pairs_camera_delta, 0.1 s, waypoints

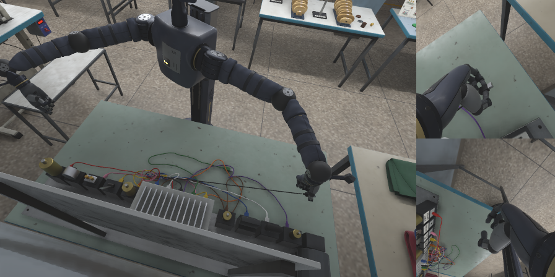R -718 -127 906, 83 56 8, -35 41 84, 10, tips 18 29 107, 18 65 108, 6 43 74, -10 41 66, -22 40 59. L 420 245 829, 4 91 42, -27 42 -87, 4, tips 16 -33 106, 18 -59 108, 7 -46 63, -10 -43 56, -22 -42 50. Base. Camera 862, 5 -57 -82

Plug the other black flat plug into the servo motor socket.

R: position x=+1 y=-1 z=-1 rotation rx=+0.0 ry=-0.1 rz=+0.3 thumb thumb_x=+0 thumb_y=+0 thumb_z=-1 index index_x=+0 index_y=+1 index_z=+0 middle middle_x=+0 middle_y=+0 middle_z=+0 ring ring_x=+0 ring_y=+0 ring_z=+0 little little_x=+0 little_y=+0 little_z=+0 | L: position x=+1 y=+0 z=+1 rotation rx=+0.5 ry=+0.3 rz=-0.3 grip=-4 thumb thumb_x=+3 thumb_y=-18 thumb_z=-9 index index_x=+5 index_y=+20 index_z=-15 middle middle_x=+0 middle_y=+1 middle_z=+0 ring ring_x=+0 ring_y=+0 ring_z=+0 little little_x=+1 little_y=+0 little_z=+0 | base forward=+0 left=+0 turn_left=+0.0
